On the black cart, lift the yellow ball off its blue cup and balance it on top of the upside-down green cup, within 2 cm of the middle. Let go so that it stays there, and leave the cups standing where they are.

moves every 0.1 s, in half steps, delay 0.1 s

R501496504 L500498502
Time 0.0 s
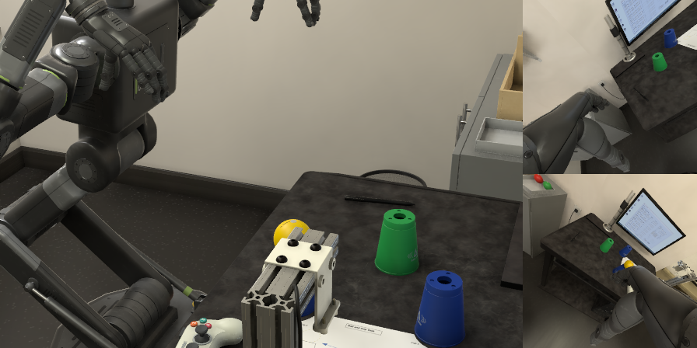C527 R439622577500600500593500463096t515488623i521606624m504606625r487607622l472604602e376632555 L505610638500600500407500538096t515512623i521394624m504394625r487393622l472396602e500580723

R509498496t500504501i500495501m500495500r500495500l500497502
R523500482500504498500e494496501
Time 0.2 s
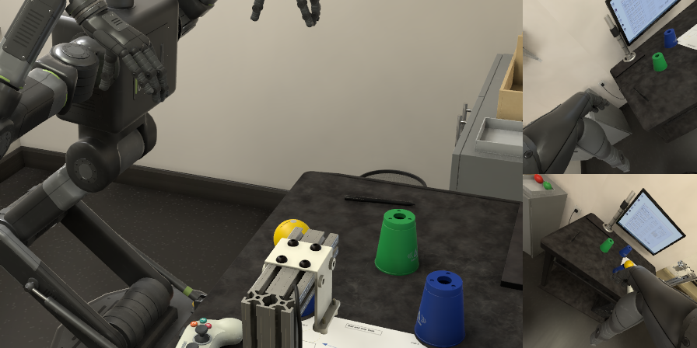C527 R439622577500600500593500462096t515488623i521605624m504606625r487606622l472604602e376632555 L505610638500600500407500538096t515512623i521394624m504394625r487393622l472396602e500580723

R543504465497506497500t500504501i500495501m500495500r500495500l500497502e498496499
R560504449497506495500t500505500i500496500m500495500r500495500l500496502e513502495
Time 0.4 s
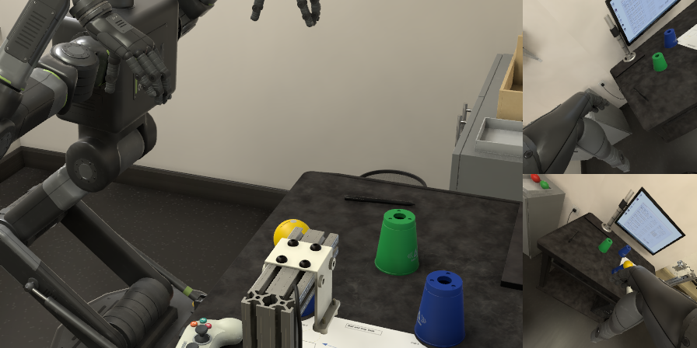C527 R442623574501600500592499461094t515492624i521601625m504602625r488602622l472602604e376632555 L505610638500600500407500538096t515512623i521394624m504394625r487393622l472396602e500580723

R573506435497506495500t500507501i500497500m500499500e533512490
R581510427497508495500t500520502i500491501m500496500e541512490
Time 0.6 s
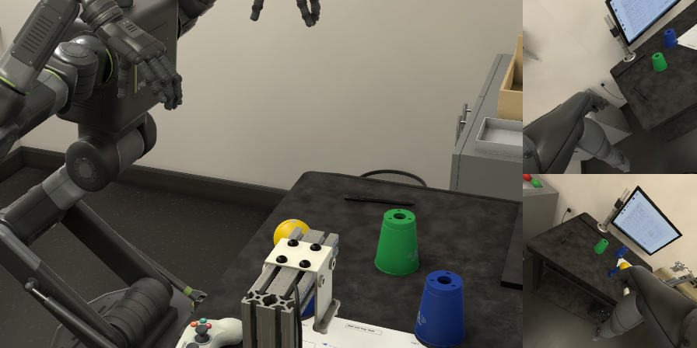C527 R448623568502600499591498459088t515495624i521598626m504599625r488599622l472599605e378632555 L505610638500600500407500538096t515512623i521394624m504394625r487393622l472396602e500580723

R585512424497508495500t500505501i500498500m500498500e543510492
R587512424497508495500t500495499i500502500e550512492
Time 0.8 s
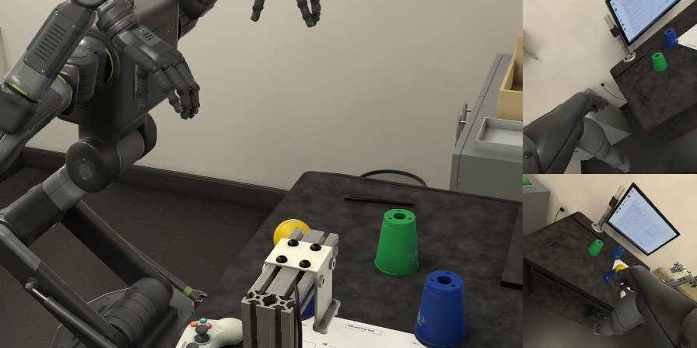C527 R457625561503600498590496457075t515505626i521593626m504598625r488598622l472598606e382634554 L505610638500600500407500538096t515512623i521394624m504394625r487393622l472396602e500580723

R583512425495508495500 L499498504
R585514424494510493500t500494499
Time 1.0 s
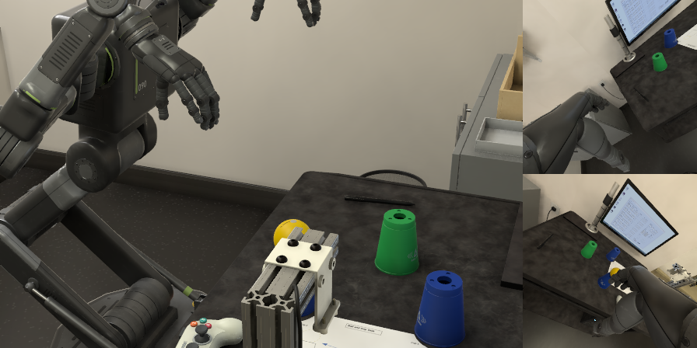C527 R466626552505600498589495454081t515500625i521596626m504597625r488598622l472598606e388635553 L505610638500600500407500538096t515512623i521394624m504394625r487393622l472396602e500580723

R585514424494510493500
R583516425496508493500
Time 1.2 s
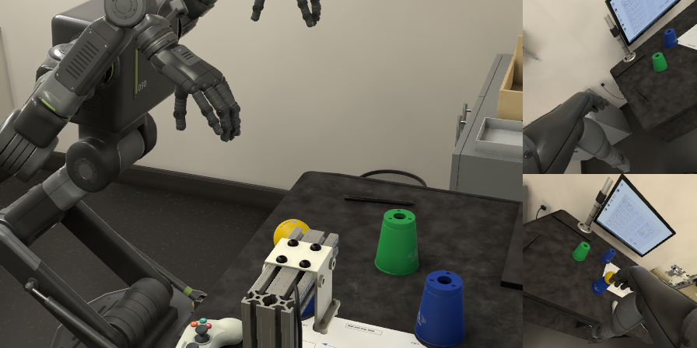C527 R475628544506600496587492451085t515497625i521597626m504597625r488598622l472598606e394637552 L505610638500600500407500538096t515512623i521394624m504394625r487393622l472396602e500580723

R583518425497508495500
R581520425495508495500
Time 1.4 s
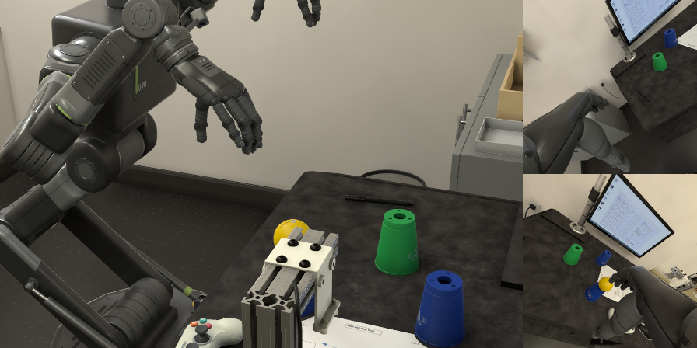C527 R483630536508600495586491449086t515496625i521597626m504597625r488598622l472598606e401638552 L506610638500600500407500538096t515512623i521394624m504394625r487393622l472396602e500580723

R580522428494508493500
R576526431494508493500
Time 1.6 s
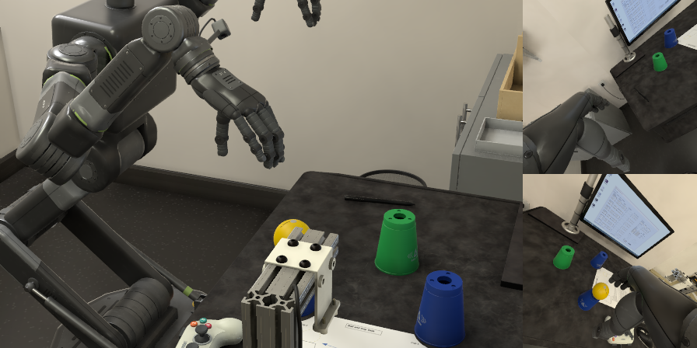C527 R492633528509599494584489447086t515496625i521597626m504597625r488598622l472598606e408638553 L505610638500600500407500538096t515512623i521394624m504394625r487393622l472396602e500580723

R566530439496508493500
R553530453496508493500
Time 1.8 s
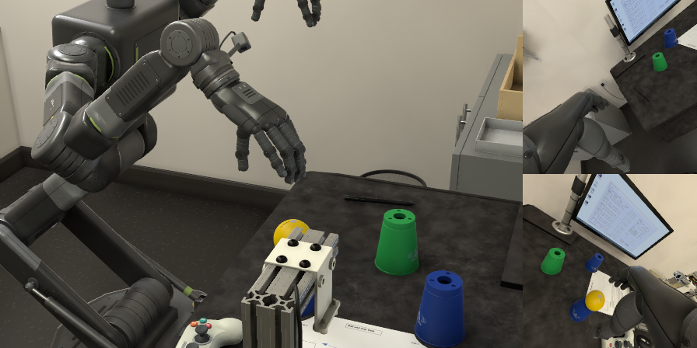C527 R500636521510599493582487445086t515496625i521597626m504597625r488598622l472598606e414639554 L505610638500600500407500538096t515512623i521394624m504394625r487393622l472396602e500580723

R536528469496508493500
R519524485495506495500
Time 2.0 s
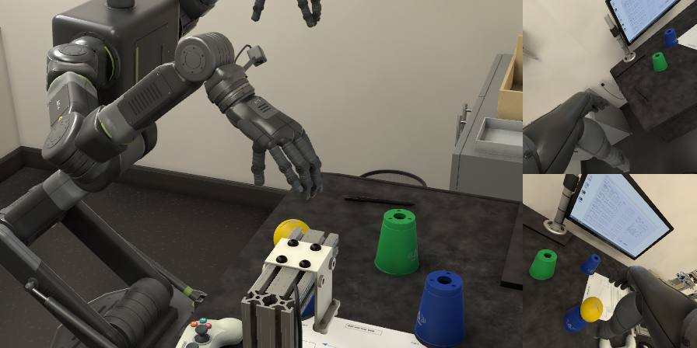C527 R505639516512599492581485443086t515496625i521597626m504597625r488598622l472598606e418639555 L506610638500600500407500538096t515512623i521394624m504394625r487393622l472396602e500580723

R507514496497504497500
R500504502
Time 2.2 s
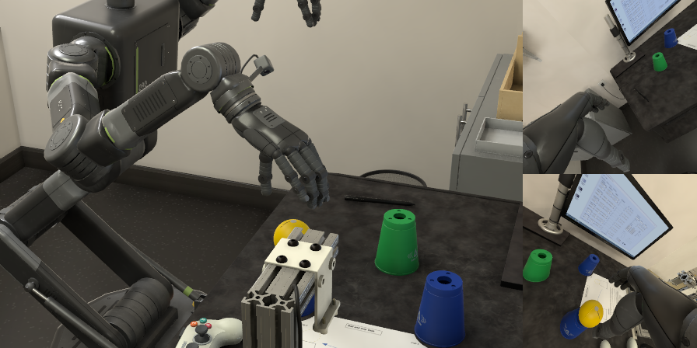C527 R506642515513599490579483441086t515496625i521597626m504597625r488598622l472598606e418641555 L505610638500600500407500538096t515512623i521394624m504394625r487393622l472396602e500580723

hold
hold
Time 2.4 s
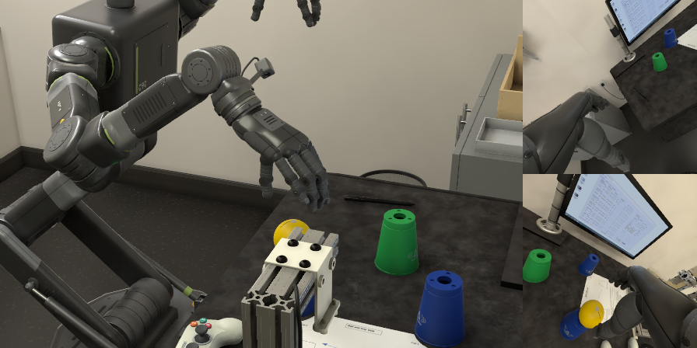C527 R506642515514599490579483441086t515496625i521597626m504597625r488598622l472598606e418641555 L505610638500600500407500538096t515512623i521394624m504394625r487393622l472396602e500580723

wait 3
R497494505
hold
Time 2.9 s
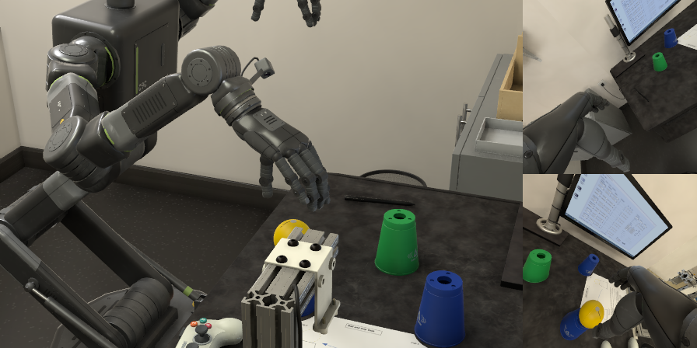C527 R506642515514598490579483441086t515496625i521597626m504597625r488598622l472598606e418641555 L505610638500600500407500538096t515512623i521394624m504394625r487393622l472396602e500580723

hold
hold
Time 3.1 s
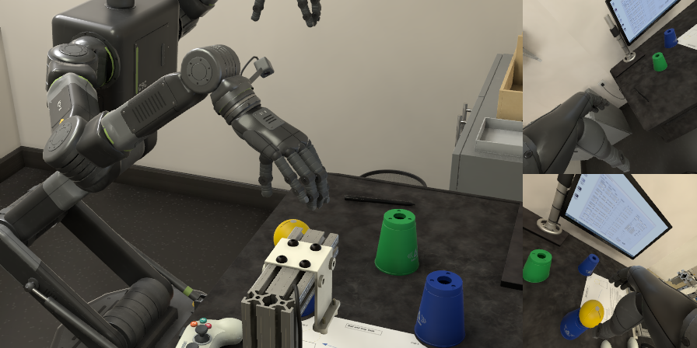C527 R506642515514598490579483441086t515496625i521597626m504597625r488598622l472598606e418641555 L505610638500600500407500538096t515512623i521394624m504394625r487393622l472396602e500580723

R499512502
R498532500
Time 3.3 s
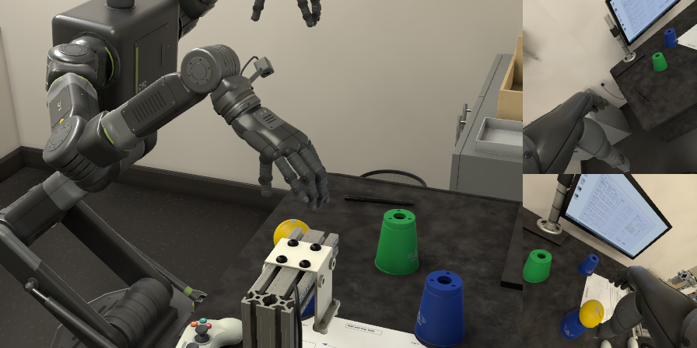C527 R506642515514598490579483441086t515496625i521597626m504597625r488598622l472598606e418641555 L505610638500600500407500538096t515512623i521394624m504394625r487393622l472396602e500580723

R498550500
R498556499
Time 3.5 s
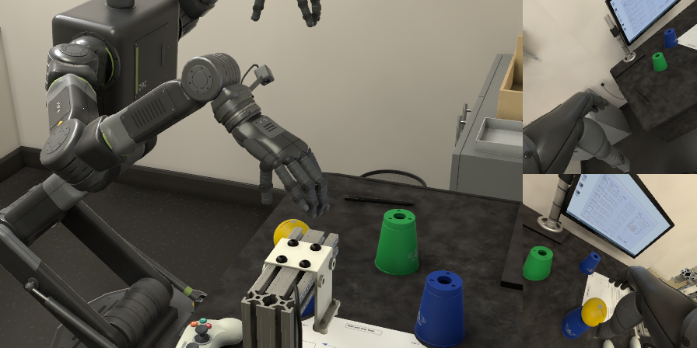C527 R506647515514598490579483441086t515496625i521597626m504597625r488598622l472598606e417643555 L505610638500600500407500538096t515512623i521394624m504394625r487393622l472396602e500580723

R498552500498502500500
R497542503t500502500i500499500m500497500r500497500l500501500e488524501
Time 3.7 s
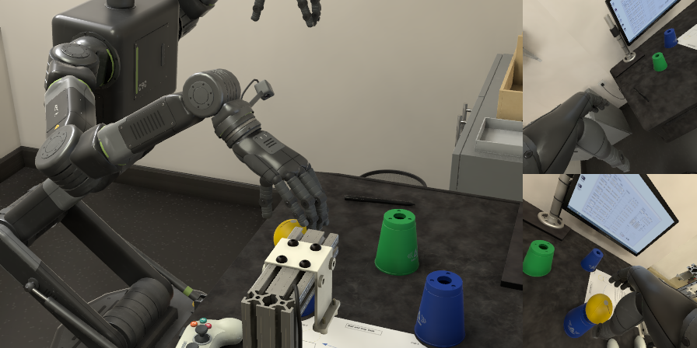C527 R506653514514599490579483441086t515496625i521597626m504597625r488598622l472598606e414645555 L505610638500600500407500538096t515512623i521394624m504394625r487393622l472396602e500580723

R499528504t500504500i500496500m500495500r500495500l501496502
R499518502t500507500i500494500m500493500r500493500l501492503
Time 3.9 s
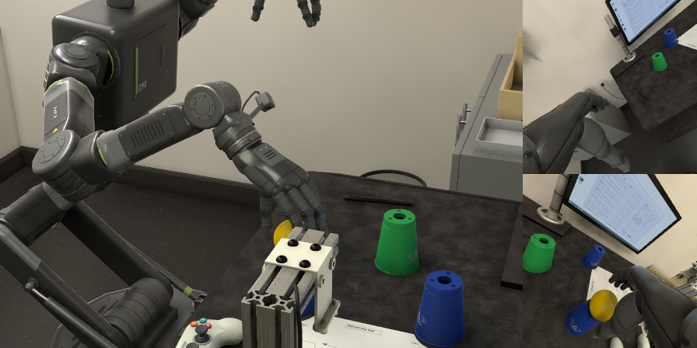C527 R506657514514598489578483440083t515498625i521596626m504595625r488596622l472599605e413647555 L505610638500600500407500538096t515512623i521394624m504394625r487393622l472396602e500580723

R499508502t500511500i500490500m500489500r500490500l501489503
R499504502t500511500i500490500m500488500r500488500l500490502
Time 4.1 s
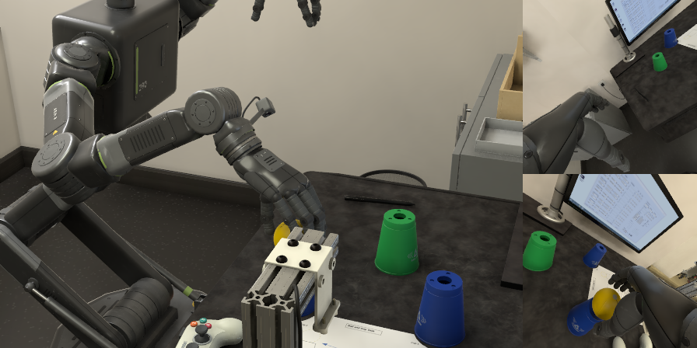C527 R506659514514598489578482440074t515502625i521592626m504590625r488591622l473592608e412649555 L505610638500600500407500538096t515512623i521394624m504394625r487393622l472396602e500580723

Rt500510500i500490500m500495500r500495500l500493501
Rt500503500i500497500m500496500r500495500l500496500
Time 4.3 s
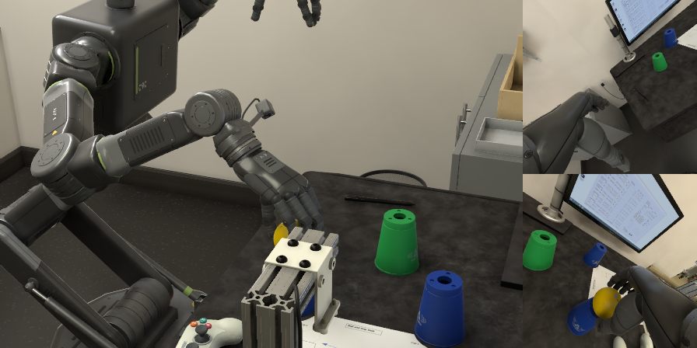C527 R506660514514598489578482440059t515510625i521585626m504583625r488583622l473585609e412649555 L505610638500600500407500538096t515512623i521394624m504394625r487393622l472396602e500580723

Rt500497500i500497500m500499500
Rt501514498i500493499m500495499r500495500l500497500
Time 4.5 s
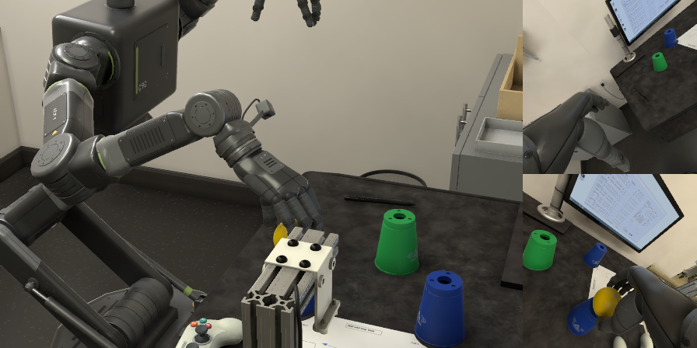C527 R506660514514598489578482440057t515510625i521583626m504582625r488582622l473583609e412649555 L505610638500600500407500538096t515512623i521394624m504394625r487393622l472396602e500580723

Rt502533493i500484497m500491498
Rt503543488i499479496m500488497
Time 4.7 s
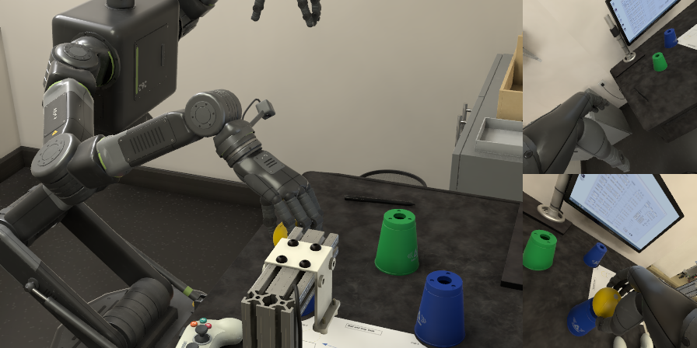C527 R506660514514598489578483440054t515512624i521581626m504582625r488579622l473581609e412649555 L505610638500600500407500538096t515512623i521394624m504394625r487393622l472396602e500580723

Rt502533492i499482497m500489498
Rt502527495i499483498r500496500l500496500
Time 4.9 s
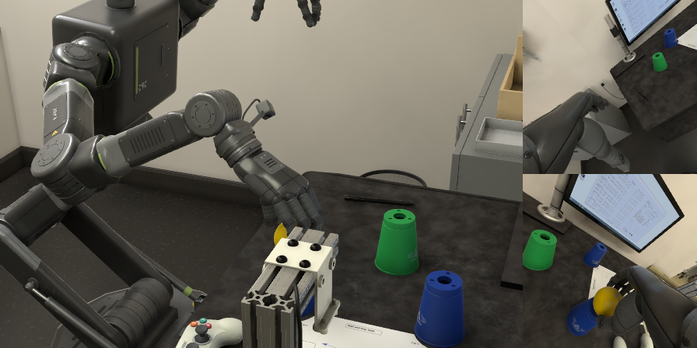C527 R506660514514598489578483440052t515514624i521581625m504582625r488578622l473580609e412649555 L505610638500600500407500538096t515512623i521394624m504394625r487393622l472396602e500580723

Rt501519497i500487499m501490499
R499488502t500511499i500491500m501493500
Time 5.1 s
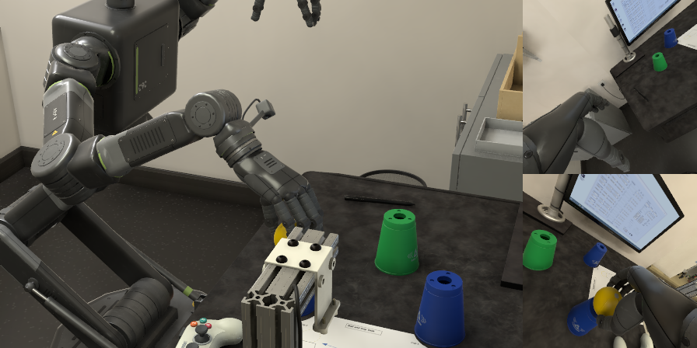C527 R506660514514598489578483440053t515514624i521581625m503582625r488576622l473578609e412649555 L505610638500600500407500538096t515512623i521394624m504394625r487393622l472396602e500580723

R499474504t500508499i500493499
R509458510t500506499i499495499m500495499
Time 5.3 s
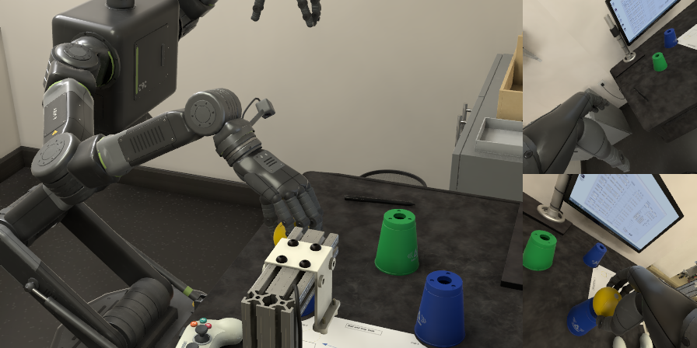C527 R506659514514598489578483440054t515512624i521581626m504582626r488574622l473576609e412649555 L505610638500600500407500538096t515512623i521394624m504394625r487393622l472396602e500580723

R523444517t500506500i499496500
R529448520t500506500i500497500
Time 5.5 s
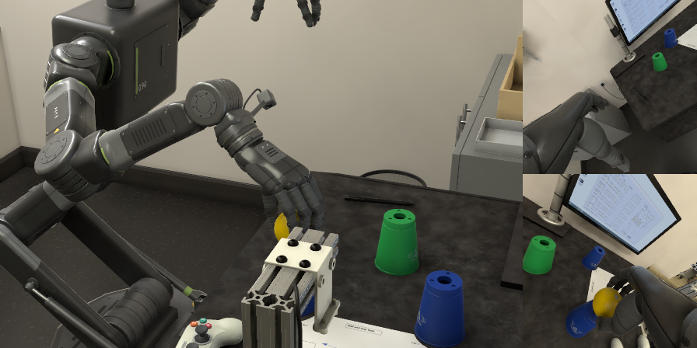C527 R507654515514598489578483440055t515511624i521580625m504581626r488574622l473576609e414647555 L505610638500600500407500538096t515512623i521394624m504394625r487393622l472396602e500580723

R527464520t500508500i500496500
R518482516t500512499i500495499m501495499
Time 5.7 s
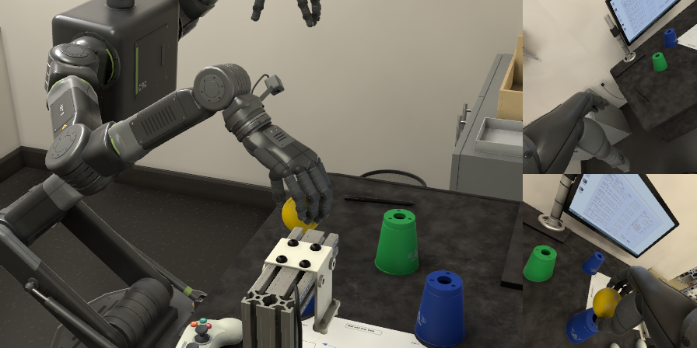C527 R511649517514598489578483441055t515510624i521580625m504581625r488574622l473576609e418645555 L505610638500600500407500538096t515512623i521394624m504394625r487393622l472396602e500580723

Rt500513499i499494499
hold
